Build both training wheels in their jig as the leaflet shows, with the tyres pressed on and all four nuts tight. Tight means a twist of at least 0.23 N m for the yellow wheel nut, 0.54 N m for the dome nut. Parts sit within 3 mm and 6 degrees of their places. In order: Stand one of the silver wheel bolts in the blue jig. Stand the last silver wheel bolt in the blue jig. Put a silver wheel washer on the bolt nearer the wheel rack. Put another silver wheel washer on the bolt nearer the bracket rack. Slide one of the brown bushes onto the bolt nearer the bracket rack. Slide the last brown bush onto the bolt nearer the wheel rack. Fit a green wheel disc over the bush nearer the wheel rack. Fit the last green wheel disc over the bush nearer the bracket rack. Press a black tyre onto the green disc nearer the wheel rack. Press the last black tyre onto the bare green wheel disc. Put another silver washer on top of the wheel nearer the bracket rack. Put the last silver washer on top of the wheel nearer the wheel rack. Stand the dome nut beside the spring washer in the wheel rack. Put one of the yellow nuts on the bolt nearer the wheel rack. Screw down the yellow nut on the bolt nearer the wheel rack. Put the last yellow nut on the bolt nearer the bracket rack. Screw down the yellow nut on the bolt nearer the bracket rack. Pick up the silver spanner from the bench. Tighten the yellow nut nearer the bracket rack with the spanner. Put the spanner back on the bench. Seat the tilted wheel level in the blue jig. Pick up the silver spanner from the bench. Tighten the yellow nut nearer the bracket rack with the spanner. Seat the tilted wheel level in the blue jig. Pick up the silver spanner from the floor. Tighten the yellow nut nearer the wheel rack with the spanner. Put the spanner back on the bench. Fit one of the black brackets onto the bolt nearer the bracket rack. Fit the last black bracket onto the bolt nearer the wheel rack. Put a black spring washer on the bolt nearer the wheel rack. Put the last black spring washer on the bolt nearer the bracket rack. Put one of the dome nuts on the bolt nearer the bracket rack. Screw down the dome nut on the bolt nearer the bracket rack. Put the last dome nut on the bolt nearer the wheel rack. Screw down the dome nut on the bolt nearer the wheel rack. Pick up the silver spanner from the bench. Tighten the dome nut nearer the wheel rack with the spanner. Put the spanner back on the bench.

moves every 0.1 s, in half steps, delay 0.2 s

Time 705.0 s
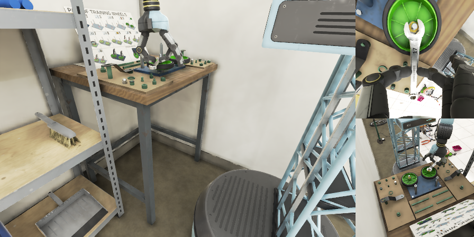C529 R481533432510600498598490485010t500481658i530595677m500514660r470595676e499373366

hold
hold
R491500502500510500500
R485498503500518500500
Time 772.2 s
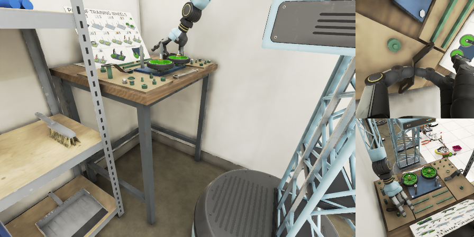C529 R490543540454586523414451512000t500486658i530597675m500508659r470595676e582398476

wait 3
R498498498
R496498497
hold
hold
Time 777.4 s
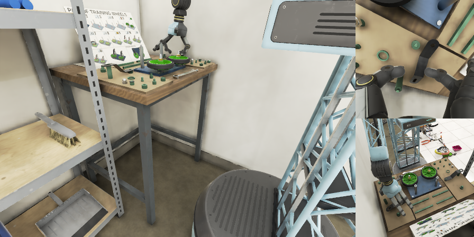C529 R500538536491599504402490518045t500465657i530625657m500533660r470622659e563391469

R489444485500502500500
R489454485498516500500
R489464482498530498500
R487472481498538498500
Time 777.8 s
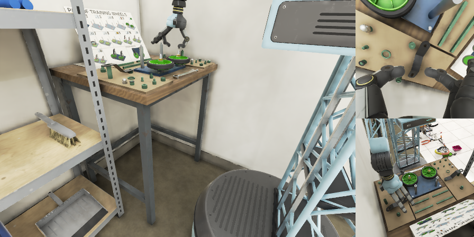C529 R498527533491599504403490522045t500465657i530625657m500533660r470622659e563384464

R486474481498538498500
R490472480496538497500
R490472480496538497500
R487472481496538497500
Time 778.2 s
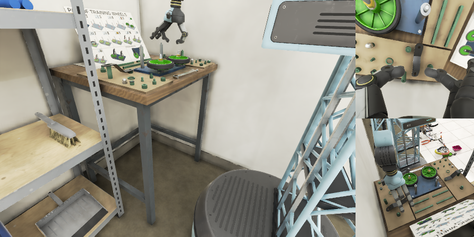C529 R495521529493600505412492547045t500465657i530625657m500533660r470622659e557379457

R486474481496538497500
R485474483498538498500
R487474483498538500500
R493482486498538500500
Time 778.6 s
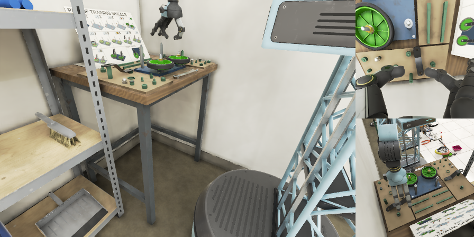C529 R493516526496600505428494570045t500465657i530625657m500533660r470622659e552375451

R497492493498538502500
R496498497498538502500e491498494
R498498500498538502500
R498496500498536502500
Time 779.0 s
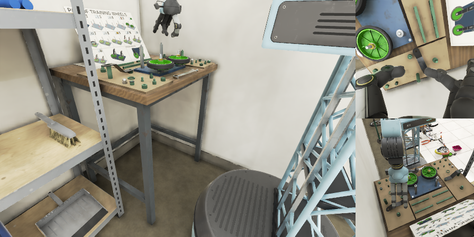C529 R492513524496600504450495587045t500465657i530625657m500533660r470622659e549373448

R496496499500536502500
R496496497500538502500
R498496498499538504500
R498496498499538504500
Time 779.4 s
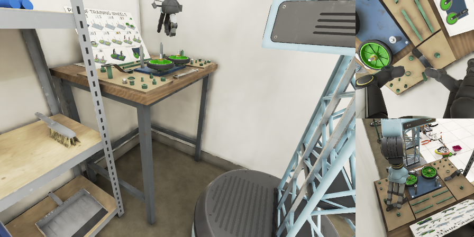C529 R491513524496600504475495597045t500465657i530625657m500533660r470622659e546372446

R500498500500538502500
R498498498500538502500
R496498497502538502500
R498496498502536502500
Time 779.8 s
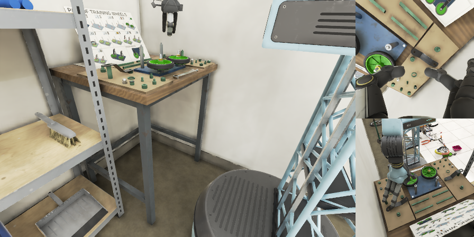C529 R491512523495600505502495600045t500465657i530625657m500533660r470622659e544371444

R496496497502536502500
R498496500502538502500
R496496497502538502500
R496496497502538502500
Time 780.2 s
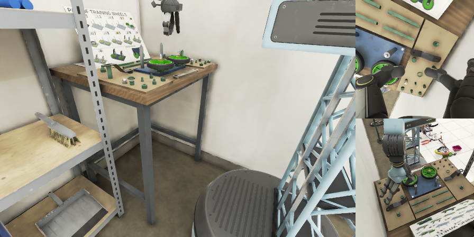C529 R491512523495600507529495596045t500465657i530625657m500533660r470622659e540370440

R495498497502536502500
R498502500501538504500
R500504502503538505500
R499506504503538505500
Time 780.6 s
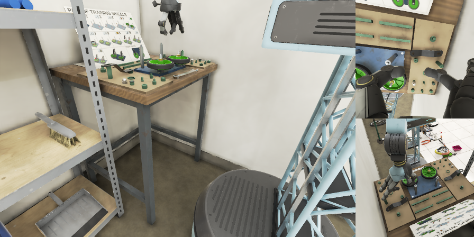C529 R490511522495599509554495584045t500465657i530625657m500533660r470622659e537370437

R497504504503538505500
R499504504505538503500
R499504504505538503500
R500506502505538503500
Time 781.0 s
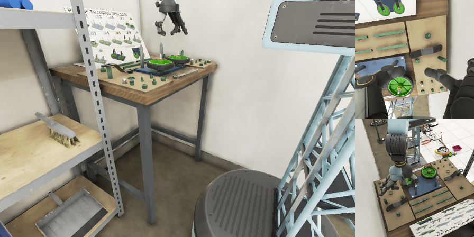C529 R490512523495599513575495566045t500465657i530625657m500533660r470622659e533370434

R499506504505538503500
R497504504507538504500e475504481
R497504504508538502500
R499504504506538501500
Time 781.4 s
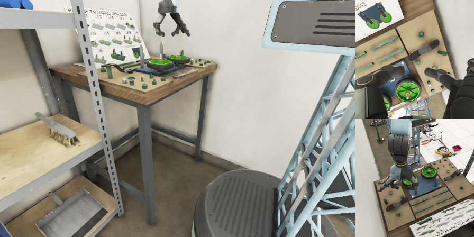C529 R489513524496598518590495544045t500465657i530625657m500533660r470622659e528371431

R497506504506536501500
R497506504506538501500
R497508504508538500500t500499500r500502498
R498512508508534500500t500499501i500499501m500498499
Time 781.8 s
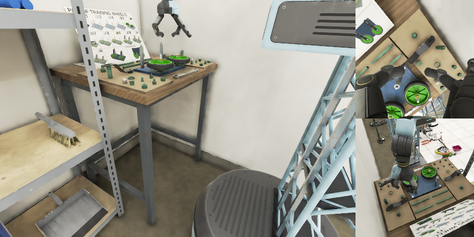C529 R489515525500598522598496518045t500465657i530625657m500533660r470622659e520373427

R502520511506532499500t500501501i500495504m500495499r500499501
R505524513506530499500i500501500m500499500r500504496
R504526513506530499500t500500499i500501499r500504497
R502524513508530500500t500501500r500504496
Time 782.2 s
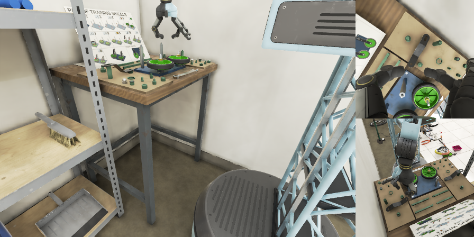C529 R490518527506596526600495494042t500465658i530622659m500530659r470621660e512379423

R503524515508530500500t500501500m500500501
R503524515508530500500
R503526515506532499500t500501500
R503524515507532497500t500501500m500499500
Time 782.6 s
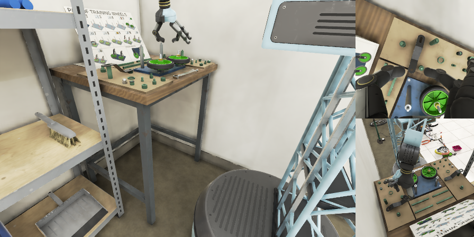C529 R490523530512595528596496472042t500466658i530624657m500531660r470625657e504386422

R504526513507528497500
R507538514505518497500
R511550515
R514558519
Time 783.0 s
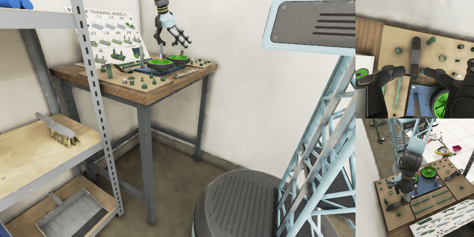C529 R491529533519594529589496454041t500467658i530624657m500531660r470625657e496395421

R511552516
R508534510
hold
R500500500
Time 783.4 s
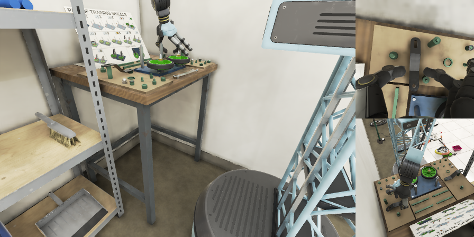C529 R493539536520594529588496453040t500467658i530624657m500531660r470625657e494402426

R502498500
hold
R502500500
hold
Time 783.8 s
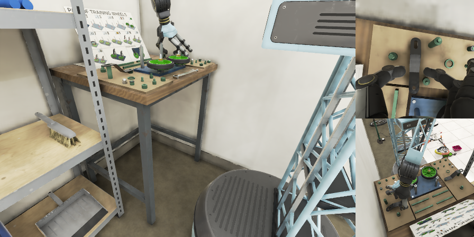C529 R494539536519594529588496454040t500467658i530624657m500531660r470625657e495402427

hold
hold
R502506500
R502514500
R502518502502500500500
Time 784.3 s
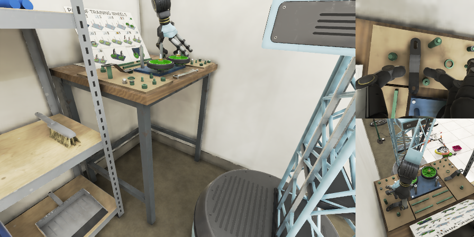C529 R494539536519594529589496454040t500467658i530624657m500531660r470625657e495403427

R502518502
R504516503
R505518503
R505518503502500500500
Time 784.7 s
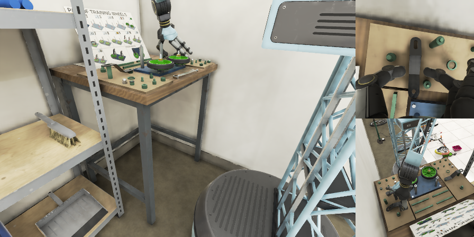C529 R494543537519593530589497454040t500467658i530624657m500531660r470625657e494405428

R504516503
R502510500e505500507
hold
hold
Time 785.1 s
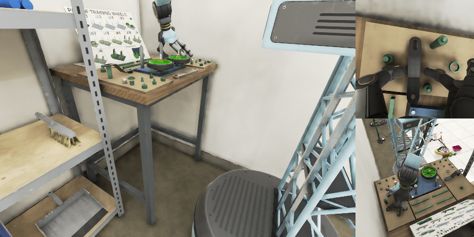C529 R495546537519593531589497454040t500467658i530624657m500531660r470625657e494407429

hold
hold
hold
Rt500502500m500498500
Rt500505500m500495500
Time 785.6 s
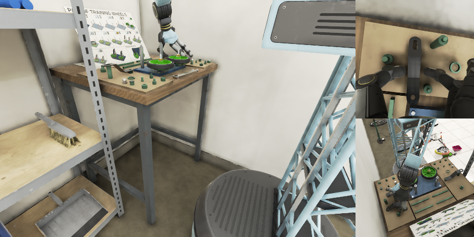C529 R495546537519593531589497454040t500467658i530624657m500530660r470625657e494406430

Rt500505500m500495500
Rt500505500m500495500
Rm500495500
Rt500503500m500495500
Rt500503500m500495500
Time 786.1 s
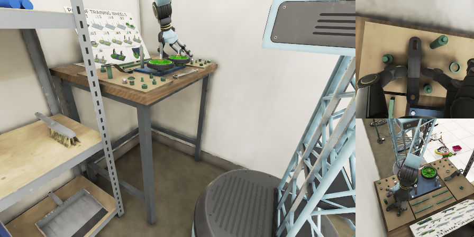C529 R495546537519593531589497454029t500472658i530624657m500524660r470625657e494406430

Rt500503500m500495500
Rt500499500m500495500
Rt500500499i500499501m500497499r500499501
Rt500502498i500496504m500495497r500494505
Ri500493506r500493506
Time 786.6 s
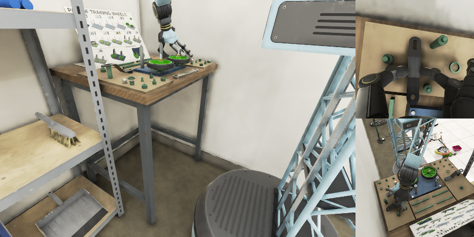C529 R495546537519593531589497454023t500473659i530624657m500520661r470625657e494406429

Rt500505499i500492506m500495498r500492506
Rt500504499i500492506r500492506
Ri500492506r500492506
Ri500492505r500492506
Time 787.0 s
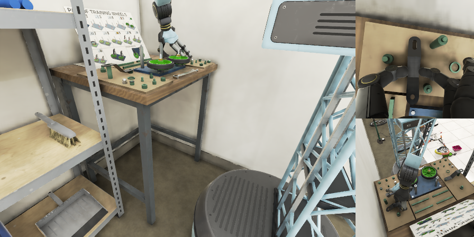C529 R495546537519593531589497454022t500474658i530616664m500519660r470618662e494406429

Ri500492505r500492505
Ri500492505r500492505
R500500502
R500494502
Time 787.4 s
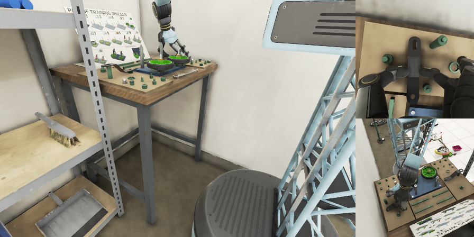C529 R495546537520593530588496454022t500474658i530607670m500519660r470615664e494406429

R500488502
R500484500
R500482500r500495503
R500482500
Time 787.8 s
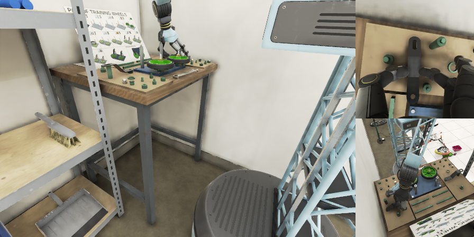C529 R495544537519593530589497454022t500474658i530604672m500519660r470610668e495405429

R500486500r500496503
R500492500
Rr500497502
hold
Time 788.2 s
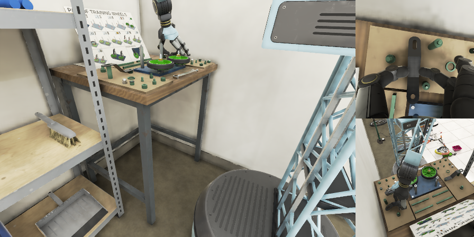C529 R495542537519593531589497454022t500474658i530604672m500519661r470606670e495403428

hold
hold
hold
hold
R500498500
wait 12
R498480498
R497460495
R495446495
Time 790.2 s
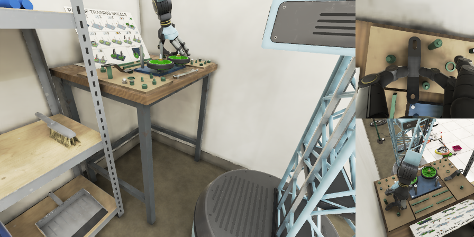C529 R495541537519593531589497454022t500474658i530604672m500519661r470604671e495402428

R497450493500498500500
R500454490504490499500
R504458482507482497500t500503499m500494497
R500458478509476496500
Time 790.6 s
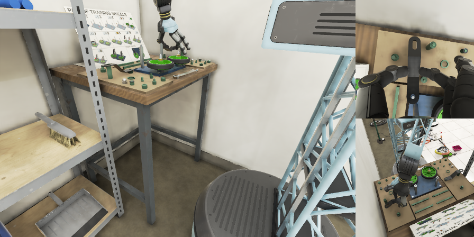C529 R494531536518593532590498456022t500474658i530604672m500519661r470604672e497396423

R500458478511476494500
R500458478511476496500
R502460478511476496500
R503468476509474498500
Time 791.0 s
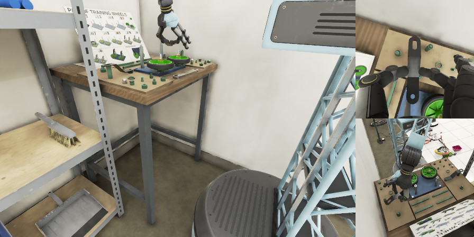C529 R494522532514590542596498472021t500474658i530604672m500519660r470604672e500386415

R500480471509470498500
R500484469509468498500
R502486470508466500500
R502486472508466502500
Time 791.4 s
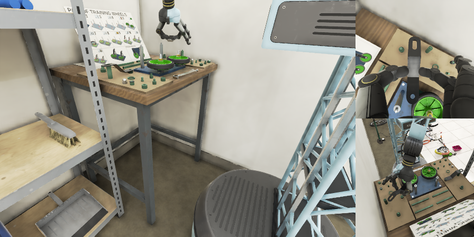C529 R495517527506587550600497492021t500474658i530604672m500519660r470604672e505377410

R504484472508468502500
R504484470508468502500
R502486470508466502500
R504486472509466504500
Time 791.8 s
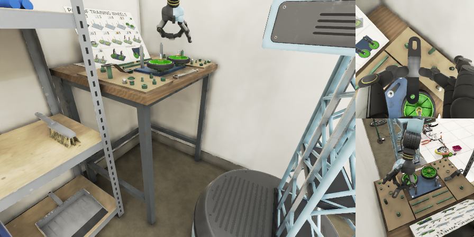C529 R495514521494583555599497516021t500474658i530604672m500519660r470604672e516368411

R504488472507466504500
R500492467507466504500
R499500465507466504500e565476531
R497506463505464505500t500504498i500497502m500492496r500497502e562482535
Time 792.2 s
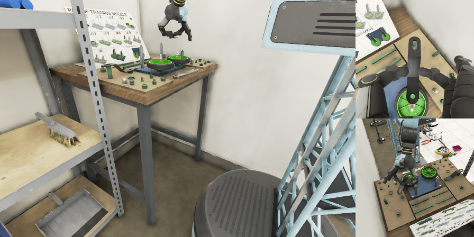C529 R495512515479580557592497539021t500474658i530604672m500519660r470604672e529360415

R499506463505462505500i500494503r500494503
R501506464505462505500r500493504
R501506464505464505500
R499506463505464507500i500496502r500496502
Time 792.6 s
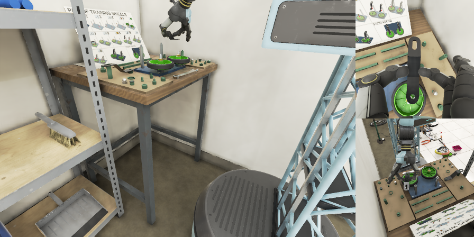C529 R494513508463576553579496561021t500474658i530599674m500519660r470599674e540358421

R499506465503464507500
R499514475501474504500
R497522485500484502500
R494528489498490502500
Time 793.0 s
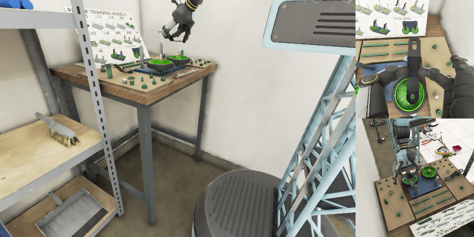C529 R494514501449573546564496577021t500474658i530596676m500519660r470595676e548357427

R496526491498490502500
R498526491500490500500
R496526491500492500500
R495516493500494500500
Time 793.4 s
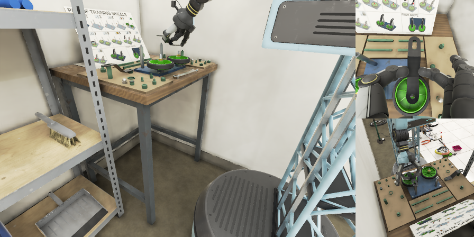C529 R492520499446573541558497581021t500474658i530595676m500519660r470595676e548361432

R499506496
hold
hold
hold
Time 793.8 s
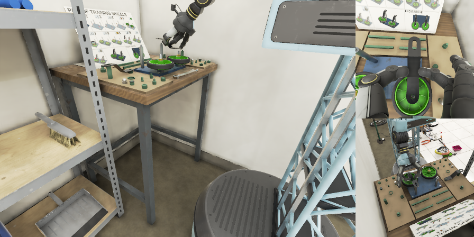C529 R492522498445573540556497583021t500474658i530595676m500519660r470595676e547362434

hold
R500502500500500502500
R502506500
R502508500497498504500
R502506500
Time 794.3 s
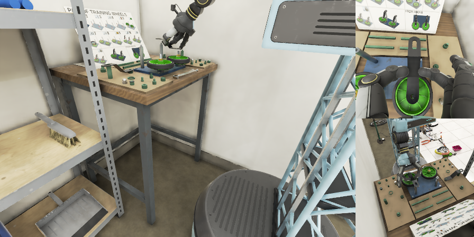C529 R492522498444573540556498583021t500474658i530595676m500519660r470595676e547363435

hold
R502502500
hold
hold
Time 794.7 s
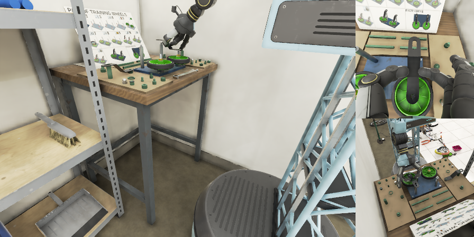C529 R492523498443572539555499583021t500474658i530595676m500519660r470595676e548364436

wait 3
R502500500
R500502500
R500506500
R500508500
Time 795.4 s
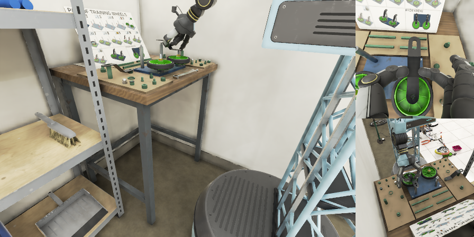C529 R492524498443572539555499583021t500474658i530595676m500519660r470595676e548364437

R500508500
R500508500
hold
hold
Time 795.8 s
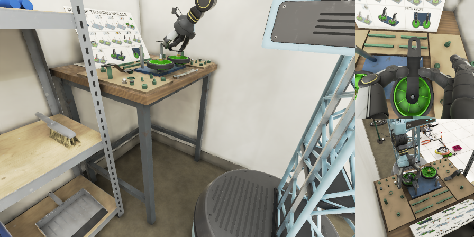C529 R492525498443573538555499583021t500474658i530595676m500518660r470595676e547365438

hold
hold
hold
R500502500502500502500
R500504500
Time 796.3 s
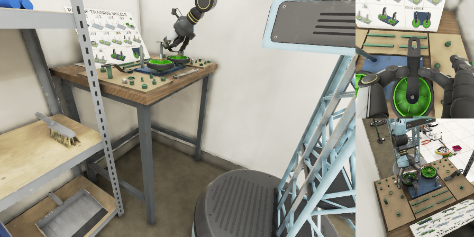C529 R492526498443572539555499583021t500474658i530595676m500518660r470595676e547365438

R500506500
R500506500502502500500
R500506498
R500506498502500502500
